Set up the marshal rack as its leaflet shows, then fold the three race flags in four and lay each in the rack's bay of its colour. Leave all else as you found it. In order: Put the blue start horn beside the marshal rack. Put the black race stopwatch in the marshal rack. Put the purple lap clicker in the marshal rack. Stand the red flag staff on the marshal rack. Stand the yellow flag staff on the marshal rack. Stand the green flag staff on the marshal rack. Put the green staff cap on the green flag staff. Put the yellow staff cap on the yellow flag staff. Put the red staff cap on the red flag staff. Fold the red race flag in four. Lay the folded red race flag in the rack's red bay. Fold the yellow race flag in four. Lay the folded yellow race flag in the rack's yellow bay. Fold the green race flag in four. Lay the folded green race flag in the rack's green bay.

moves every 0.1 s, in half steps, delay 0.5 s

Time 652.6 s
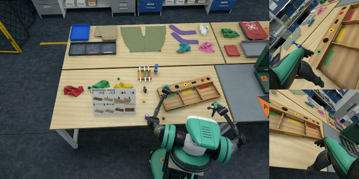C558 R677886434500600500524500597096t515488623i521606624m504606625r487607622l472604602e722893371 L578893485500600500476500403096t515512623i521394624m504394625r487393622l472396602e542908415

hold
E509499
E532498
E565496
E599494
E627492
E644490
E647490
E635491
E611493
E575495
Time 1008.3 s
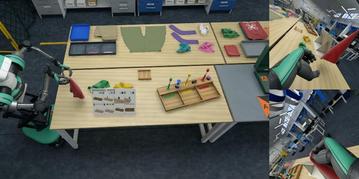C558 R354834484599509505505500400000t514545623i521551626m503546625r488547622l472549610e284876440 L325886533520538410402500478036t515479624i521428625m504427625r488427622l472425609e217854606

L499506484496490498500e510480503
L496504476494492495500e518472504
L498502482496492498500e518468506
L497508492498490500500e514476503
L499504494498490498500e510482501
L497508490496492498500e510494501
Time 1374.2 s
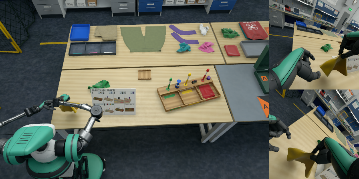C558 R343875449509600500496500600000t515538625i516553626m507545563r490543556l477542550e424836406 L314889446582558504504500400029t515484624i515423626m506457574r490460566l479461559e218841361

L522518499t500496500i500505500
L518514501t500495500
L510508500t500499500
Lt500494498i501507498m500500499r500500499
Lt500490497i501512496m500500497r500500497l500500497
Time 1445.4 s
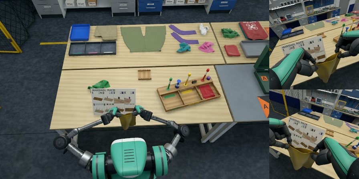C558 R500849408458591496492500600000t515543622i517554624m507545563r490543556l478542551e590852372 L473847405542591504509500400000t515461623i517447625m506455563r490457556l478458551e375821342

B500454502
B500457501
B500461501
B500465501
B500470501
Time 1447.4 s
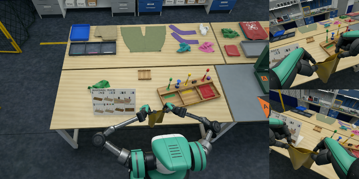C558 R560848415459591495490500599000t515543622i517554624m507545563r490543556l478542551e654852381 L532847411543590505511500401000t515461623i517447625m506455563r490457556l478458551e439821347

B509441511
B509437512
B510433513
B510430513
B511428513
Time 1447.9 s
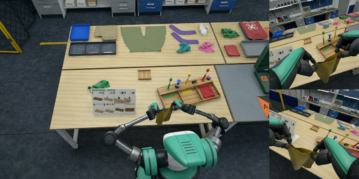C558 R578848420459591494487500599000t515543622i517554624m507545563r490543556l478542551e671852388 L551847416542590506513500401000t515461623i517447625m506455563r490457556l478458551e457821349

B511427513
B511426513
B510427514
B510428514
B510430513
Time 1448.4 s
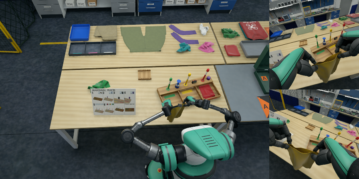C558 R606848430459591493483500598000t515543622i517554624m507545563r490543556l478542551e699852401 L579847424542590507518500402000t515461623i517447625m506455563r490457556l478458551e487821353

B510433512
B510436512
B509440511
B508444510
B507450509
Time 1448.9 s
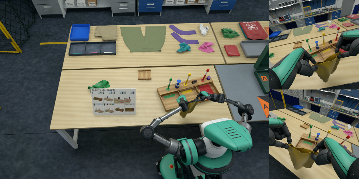C558 R636848442459591491478500598000t515543622i517554624m507545563r490543556l478542551e730852418 L609847435541591509522500403000t515461623i517447625m506455563r490457556l478458551e521821359

B506456508
B505462507
B504468506
B504475505
B503483503
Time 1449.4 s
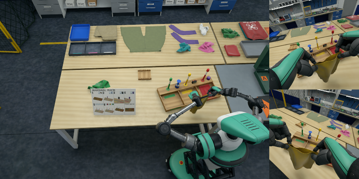C558 R661849453459591489474500597000t515543622i517554624m507545563r490543556l478542551e757852433 L635847445541591511526500403000t515461623i517447625m506455563r490457556l478458551e550821366

B502490502
hold
hold
hold
hold
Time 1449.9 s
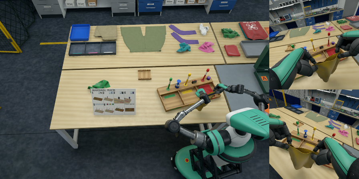C558 R675849460460591488472500596000t515543622i517554624m507545563r490543556l478542551e772852442 L648847451541591512528500404000t515461623i517447625m506455563r490457556l478458551e566821370

hold
hold
hold
hold
hold
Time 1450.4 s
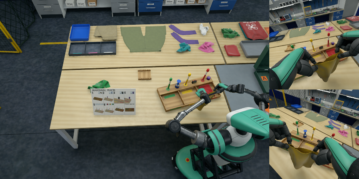C558 R675848460460591488472500596000t515543622i517554624m507545563r490543556l478542551e774852444 L649847451541590512529500404000t515461623i517447625m506455563r490457556l478458551e569821371

hold
hold
hold
hold
hold
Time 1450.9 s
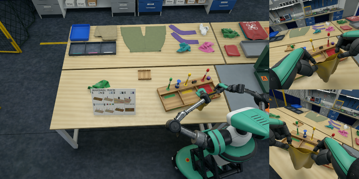C558 R675849460460591488472500596000t515543622i517554624m507545563r490543556l478542551e774852444 L649847451541591512529500404000t515461623i517447625m506455563r490457556l478458551e569821371

hold
hold
hold
hold
hold
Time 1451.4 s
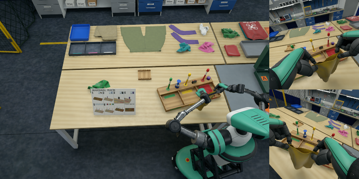C558 R675849460460591488472500596000t515543622i517554624m507545563r490543556l478542551e774852444 L649847451541591512529500404000t515461623i517447625m506455563r490457556l478458551e569821371

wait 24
R491502522 L489504522
R482504545 L479508544
R476508558 L472512558
R477508556 L470512558
R480508554 L471510556
R481506555 L471508554
R483506557 L473506555e509500519
R480506554 L473506555
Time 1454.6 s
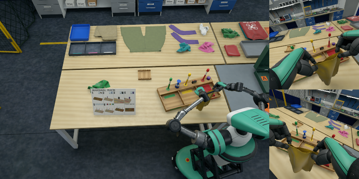C558 R673849466460591488472500596000t515543622i517554624m507545563r490543556l478542551e772852444 L646848457541591512528500404000t515461623i517447625m506455563r490457556l478458551e569821372

R479508556 L471506554502500501500
R480508554 L472508552
R483508551 L476508551
R488510548 L483508549
R489510549 L485508550
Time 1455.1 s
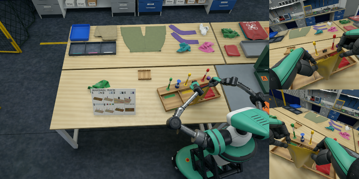C558 R668851480460591487472501596000t515543622i517554624m507545563r490543556l478542551e766853447 L639851471541591511528499404000t515461623i517447625m506455563r490457556l478458551e571823378

R489510551 L485510550e517500528
R486508552e479492506 L483510549e517500526
R486510552 L483510549e519502529
R487506550 L483508549
R488514547 L484512545
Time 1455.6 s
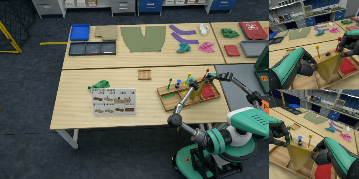C558 R663854493460591487471501596000t515543622i517554624m507545563r490543556l478542551e759853449 L634853485541591511528500404000t515461623i517447625m506455563r490457556l478458551e573825384

R490510539 L487510538
R493514529 L489516528
R496514522 L493518523
R496514520 L496516522
R496514522e492496498 L495514524
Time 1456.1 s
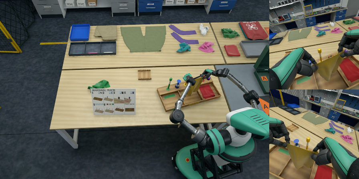C558 R659857506460591487471501596000t515543622i517554624m507545563r490543556l478542551e753852451 L630856497541591511528500404000t515461623i517447625m506455563r490457556l478458551e578826391

R496516522 L494514521
R497514516 L495514515
R498518508 L495514509
R498512506 L496512505
R499514504 L497512503
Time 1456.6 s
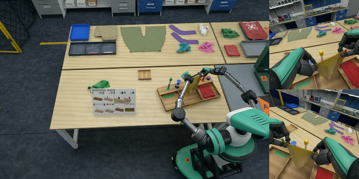C558 R657860513460591488472500596000t515543622i517554624m507545563r490543556l478542551e748852451 L628860505541591512528500404000t515461623i517447625m506455563r490457556l478458551e582828397

R499514504 L499514504
R499514502 L499512504
hold
R500502500
L501500498
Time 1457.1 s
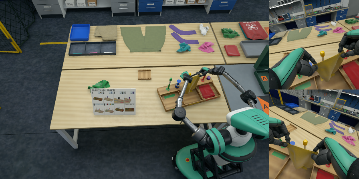C558 R656864517460591488472500596000t515543622i517554624m507545563r490543556l478542551e747852451 L627864508541591512528500404000t515461623i517447625m506455563r490457556l478458551e584829399

hold
hold
hold
R502498501 L500498500
R501498502 L499498502
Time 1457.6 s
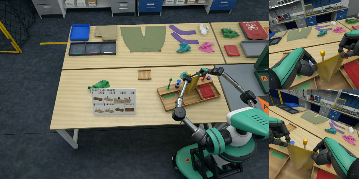C558 R656867517460591488472500596000t515543622i517554624m507545563r490543556l478542551e746853451 L627866509541591512528500404000t515461623i517447625m506455563r490457556l478458551e584830399

hold
hold
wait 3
R500506494 L498506493
R500512487 L498514487
R499518483 L499518483
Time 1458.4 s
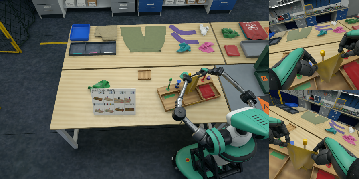C558 R656867517460591488472500596000t515543622i517554624m507545563r490543556l478542551e746853451 L627866509541591512528500404000t515461623i517447625m506455563r490457556l478458551e584830399

R499518483 L499516483
R501516475 L501514477
R507512471 L505514468
R510512466 L507510464
R511508464 L509510463
R511510464 L508508465
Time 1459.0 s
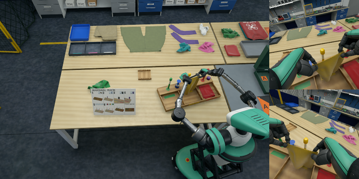C558 R656869516460591488472500596000t515543622i517554624m507545563r490543556l478542551e747855450 L627868507541591512528500404000t515461623i517447625m506455563r490457556l478458551e583831398

R512512468 L508512467e485496479
R511518472 L509518469
R510522474 L509524471
R511530472 L509532471
R510530474 L508528473
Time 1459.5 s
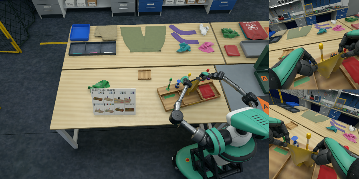C558 R657872508460591488472500596000t515543622i517554624m507545563r490543556l478542551e753859449 L628872500541591512528501404000t515461623i517447625m506455563r490457556l478458551e578832393

R510530474 L508528473
R509528471 L508528473
R511528472 L508530473
R510526474 L506528475
R505516483 L503518484
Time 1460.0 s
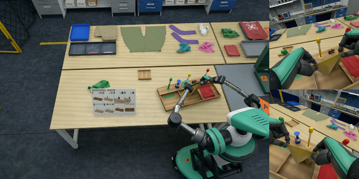C558 R660877500460591488472500596000t515543622i517554624m507545563r490543556l478542551e758862446 L630877492540591512528500404000t515461623i517447625m506455563r490457556l478458551e575833388

hold
R502500501
hold
L500498500
hold
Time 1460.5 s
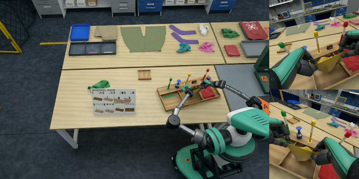C558 R662885494460591488472500596000t515543622i517554624m507545563r490543556l478542551e764866443 L632885485541591512528500404000t515461623i517447625m506455563r490457556l478458551e572836384

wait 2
R498484506 L496484505
R497468510 L495470509
R496458513e492478514 L495460511
R496462513 L497462511e505480506
R496462513 L497462511
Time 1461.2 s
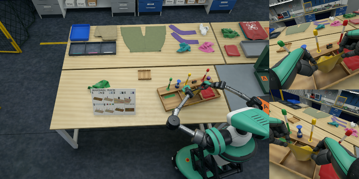C558 R662886493460591488472500596000t515543622i517554624m507545563r490543556l478542551e764867442 L632885485541591512528500404000t515461623i517447625m506455563r490457556l478458551e572836384

R497460511 L497460510
R499466504 L499466502
R501468498 L501466496
R502470492 L502470492
R503470490 L503472490
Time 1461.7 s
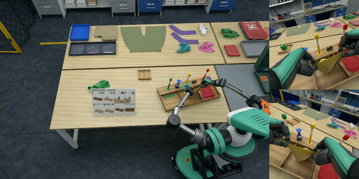C558 R661878495460591488472500596000t515543622i517554624m507545563r490543556l478542551e762863445 L632878487541591512528500404000t515461623i517447625m506455563r490457556l478458551e573834385

R503470490 L503472490
R503472490 L502472492
R503482490 L500482492
R503490490 L501490490
R503496489 L503496489
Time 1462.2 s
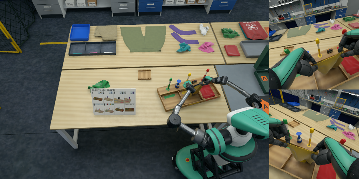C558 R661870495460591488472500596000t515543622i517554624m507545563r490543556l478542551e761860446 L632870487541591512528500404000t515461623i517447625m506455563r490457556l478458551e573831385

R503496489 L504496487
R504498487 L504498487
R503498489 L502498488
R502498492
hold
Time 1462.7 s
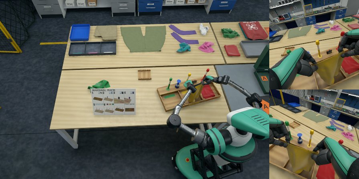C558 R662866493460591488472500596000t515543622i517554624m507545563r490543556l478542551e761858447 L632865485541591512528500404000t515461623i517447625m506455563r490457556l478458551e572829384

hold
hold
hold
hold
hold
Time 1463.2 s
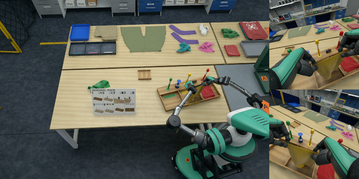C558 R662865491460591488472500596000t515543622i517554624m507545563r490543556l478542551e762858446 L633865482541591512528500404000t515461623i517447625m506455563r490457556l478458551e572829382

hold
hold
hold
hold
hold
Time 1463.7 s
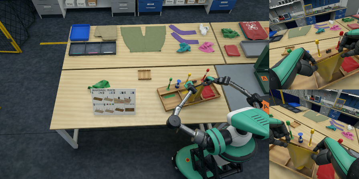C558 R662865491460591488472500596000t515543622i517554624m507545563r490543556l478542551e762858446 L633865482541591512528500404000t515461623i517447625m506455563r490457556l478458551e572829382

hold
hold
hold
hold
hold
